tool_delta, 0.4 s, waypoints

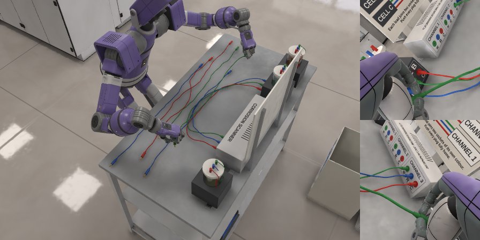R -61 1192 844, 14 98 -10, 99 -13 9, 0, tips 18 36 106, 18 57 108, 7 45 62, -10 43 55. L 323 1192 1399, 11 99 -9, -26 11 96, 0, tips 18 -37 105, 19 -57 108, 6 -44 64, -10 -42 56. Base. Camera 1331, -3 78 63, 100 3 0

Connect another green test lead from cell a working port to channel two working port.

R501501500500500500501t501508496i502490494m500500500r500500500 L499501501500500500500t503480487i505520486m500500500r500500500 B518561501
